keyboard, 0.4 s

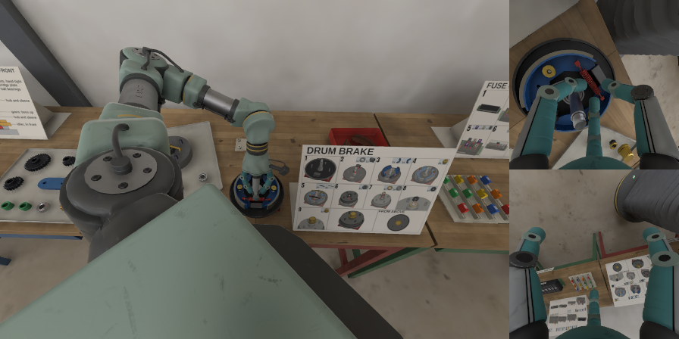R 523 223 -148, 0 100 0, -67 0 74, 142, tips 0 -82 147, 71 41 147, -71 41 147. L 5 574 327, -1 93 -36, -6 -35 -93, 26, tips 0 21 147, 18 -10 147, -19 -10 147. Base. Head 48 54. Camera 682, 0 81 59, 100 0 0

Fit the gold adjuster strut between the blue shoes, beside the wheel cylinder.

L> d1 r43 i2
